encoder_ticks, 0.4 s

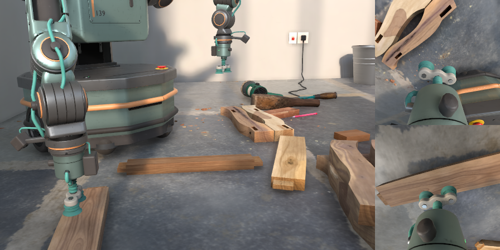R joints 96 18 -6 65 -5 -31 -68, 593 -431 81, 0 0 -100, -80 60 0, 40. L joints 134 13 -10 141 2 8 -17, 326 323 233, 0 0 -100, 0 -100 0, 40. Torso joints 41. Camera 1143 -680 378, -69 68 -26, 71 71 -3
3136,2248,1982,2785,1993,1700,1270,40,3570,2201,1931,3649,2067,2144,1860,40,41

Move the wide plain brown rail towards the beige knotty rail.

3075,2247,1995,2727,1989,1701,1278,40,3570,2201,1931,3649,2067,2143,1860,40,41
